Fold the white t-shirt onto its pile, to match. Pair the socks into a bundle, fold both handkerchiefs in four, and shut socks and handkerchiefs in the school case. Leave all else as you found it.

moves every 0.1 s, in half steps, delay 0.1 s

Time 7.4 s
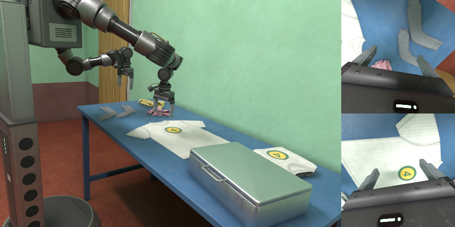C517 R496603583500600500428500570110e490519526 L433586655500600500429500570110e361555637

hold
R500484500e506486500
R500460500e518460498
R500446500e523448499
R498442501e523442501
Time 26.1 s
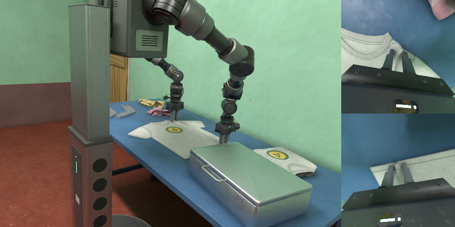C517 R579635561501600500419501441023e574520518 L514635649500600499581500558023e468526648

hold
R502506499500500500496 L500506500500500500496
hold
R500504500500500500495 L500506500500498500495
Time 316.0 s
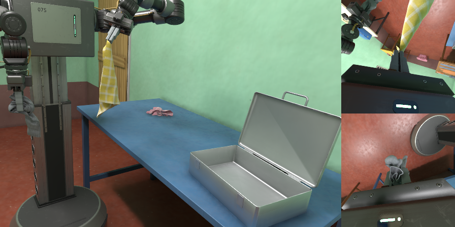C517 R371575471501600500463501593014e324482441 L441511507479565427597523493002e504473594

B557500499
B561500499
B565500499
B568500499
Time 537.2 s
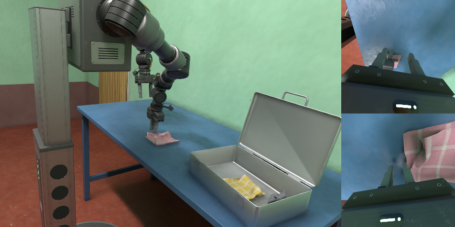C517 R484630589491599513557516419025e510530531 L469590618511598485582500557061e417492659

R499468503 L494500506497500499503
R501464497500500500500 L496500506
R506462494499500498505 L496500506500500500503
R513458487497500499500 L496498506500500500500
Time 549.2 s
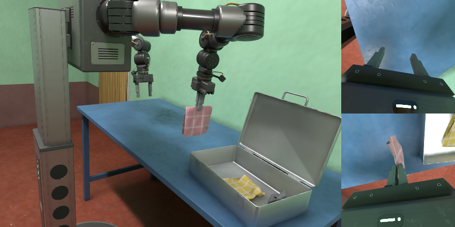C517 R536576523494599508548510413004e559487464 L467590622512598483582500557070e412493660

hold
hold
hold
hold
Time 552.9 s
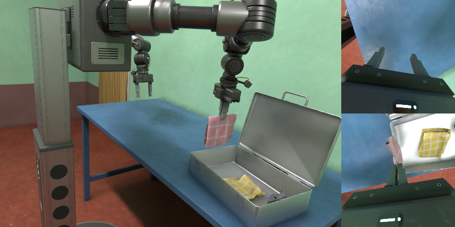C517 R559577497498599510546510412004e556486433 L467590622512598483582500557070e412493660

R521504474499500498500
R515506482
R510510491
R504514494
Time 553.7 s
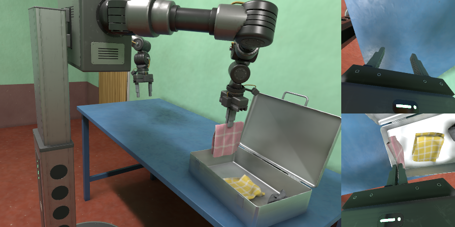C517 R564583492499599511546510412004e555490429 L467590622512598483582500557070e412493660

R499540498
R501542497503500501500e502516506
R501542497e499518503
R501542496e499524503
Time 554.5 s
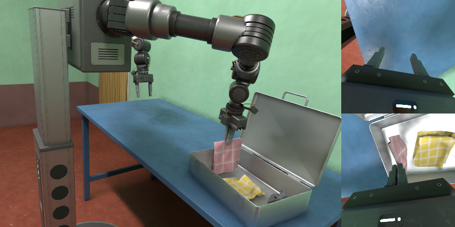C517 R564601490497599513546513412004e555498431 L467591622512598483582500557070e412493660

R506528487503500503500e496514493
R506530485505500503500
R508528485505500503500
R507528483505500503500
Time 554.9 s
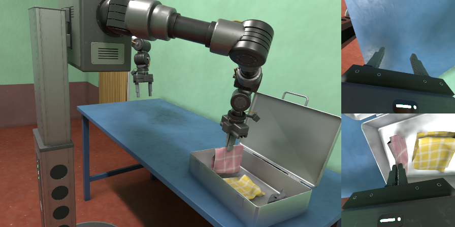C517 R566608487495599516546516413004e554503428 L467590622512598483582500557070e412493660

R510526484505500503500
R508526485
R508526485503500503500
R508528485505500503500
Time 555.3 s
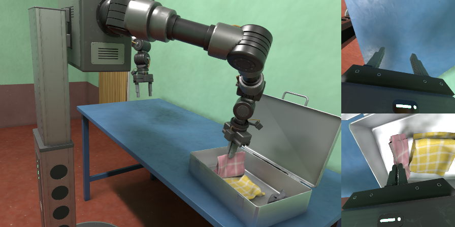C517 R567613484493598518546519413004e553505427 L467590622512598483582500557070e412493660

R508526485505500503500
R508526485505500503500
R508524485
R506522487503500501500
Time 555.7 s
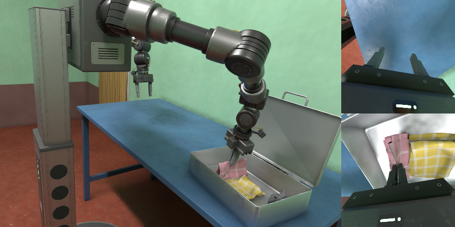C517 R569619481491597522545523414004e552509426 L467590622512598483582500557070e412493660

R505520490503500503500
R506520492505500503500
R504520492
R504520492503500501500
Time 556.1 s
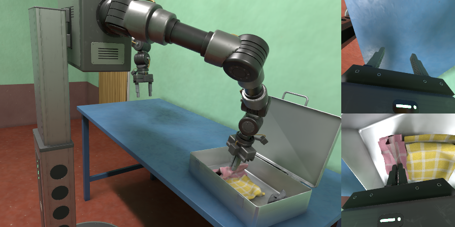C517 R570623479489596524545526415004e551512426 L467590622512598483582500557070e412493660

R502518493503500503500
R504516492
R503516495503500501500
R503514495503500501500
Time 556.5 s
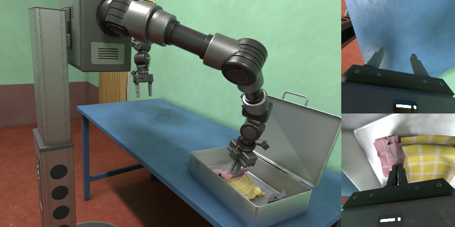C517 R571628477488596526545529415004e551515427 L467590622512598483582500557070e412493660

R501508497
hold
hold
hold
R497484503497500499500
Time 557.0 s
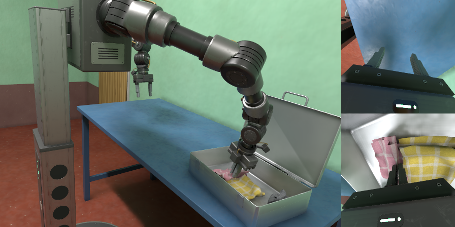C517 R571629477487595527544530415004e550516427 L467590622512598483582500557070e412493660

R496470506497500497500
R496464508497500497500
R496466506497500497500
R496464508495500497500
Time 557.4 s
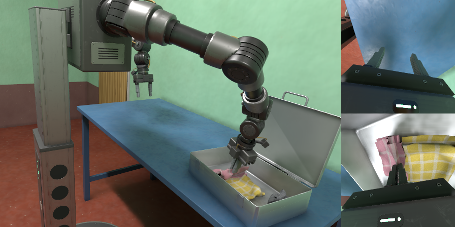C517 R571624478489596525545527415004e551512426 L467590622512598483582500557070e412493660

R495466510
R496466512497500499500e506474500
R493466511495500497500
R491466511495500497500
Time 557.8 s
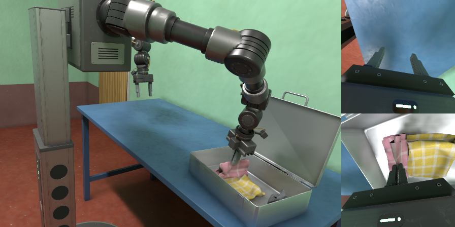C517 R570616480491597523545524414004e551507424 L467590622512598483582500557070e412493660

R491468511497500497500
R492466513497500497500
R490464516495500497500
R492462520495500497500
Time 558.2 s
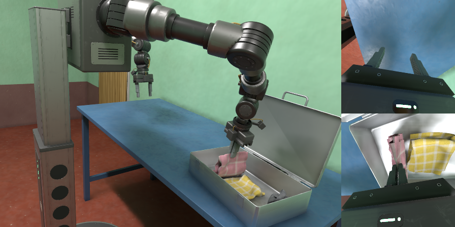C517 R568609482493598520546521413004e552503424 L467590622512598483582500557070e412493660

R492462520495500497500
R490464520495500497500
R487468519
R489476518497500499500
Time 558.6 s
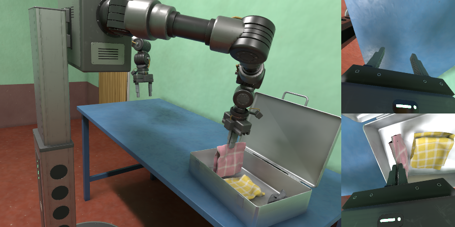C517 R566601486496599516546516413004e553499426 L467590622512598483582500557070e412493660

R491484518497500499500
R491492518497500499500
R493498517497500499500
R492500515
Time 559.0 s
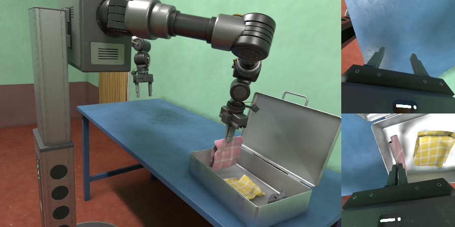C517 R564597491497599514546514412004e555498430 L467590622512598483582500557070e412493660

R492500513
R492502513
R492504513
R493506511497500499500
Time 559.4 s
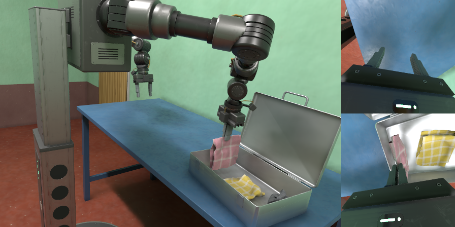C517 R562598494497599514546514412004e555499432 L467590622512598483582500557070e412493660

R493506511
R496504508
hold
hold
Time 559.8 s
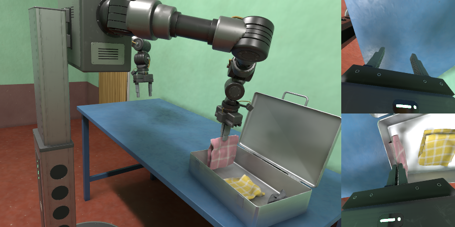C517 R561599496498599512546512412004e556499434 L467590622512598483582500557070e412493660

hold
hold
R500500500
hold
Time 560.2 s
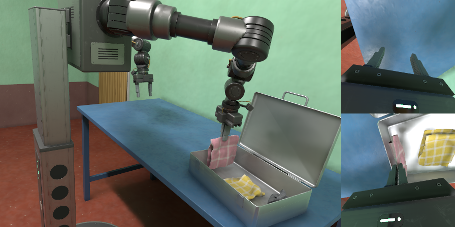C517 R561599495497599513546512412004e556499434 L467590622512598483582500557070e412493660

hold
hold
hold
hold
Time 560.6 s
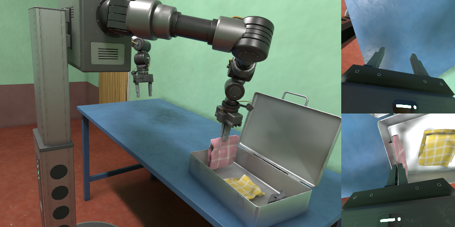C517 R561599496497599513546512412004e556499434 L467590622512598483582500557070e412493660

hold
hold
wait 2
R496502508503500501500
R492504515
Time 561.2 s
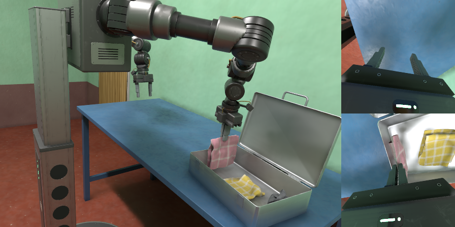C517 R561599496497599513546512412004e556499434 L467590622512598483582500557070e412493660

R490506516503500501500
R492508513503500501500
R494510508503500503500
R497510505505500503500
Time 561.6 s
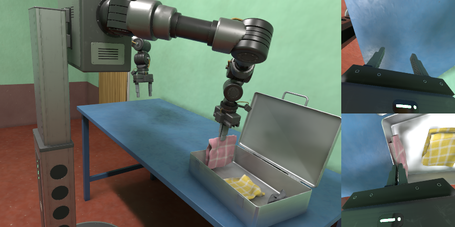C517 R560600499496599514546514412004e556501436 L467590622512598483582500557070e412493660

R499510503505500503500
R501512497505500503500
R503516495505500503500
R503518495505500503500
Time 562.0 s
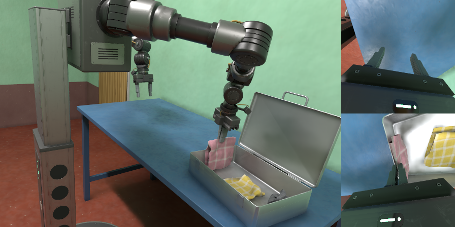C517 R559603499494598518546518413004e556502435 L467590622512598483582500557070e412493660

R504516492505500503500
R506516492506500504500e497504491
R505514490506500504500
R506512487506500504500
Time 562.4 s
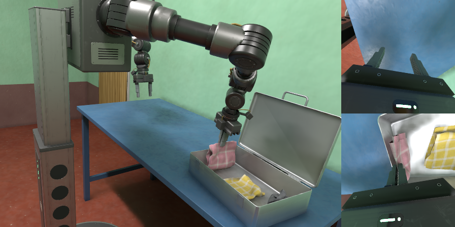C517 R560606498492597521545523414004e555504433 L467590622512598483582500557070e412493660

R509512482508500504500
R510512478507500502500
R511514475506500504500
R511514475506500504500
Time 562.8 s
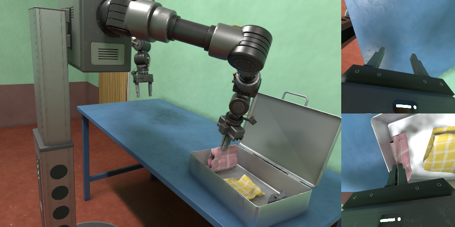C517 R562609494489596526545528415004e553506429 L467590622512598483582500557070e412493660

R513512477506500504500
R513512477506500504500
R513512475505500503500
R513512475505500503500
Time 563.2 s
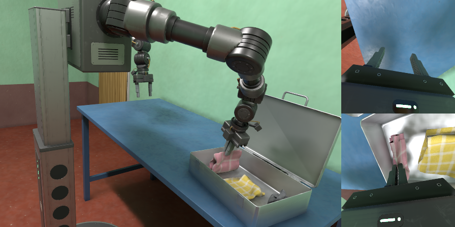C517 R565612488485594530543534416004e551507424 L467590622512598483582500557070e412493660

R513512475505500503500
R513514475505500503500
R514516472506500504500
R515514474506500504500
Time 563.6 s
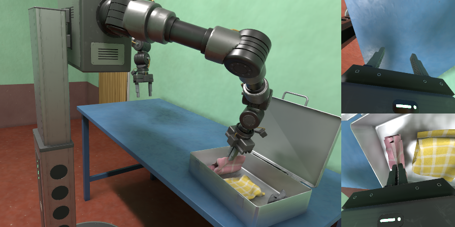C517 R568615483484593533543537418004e550509423 L467590622512598483582500557070e412493660

R513514477505500503500
R510514478
R508516480503500501500
R509516482503500503500
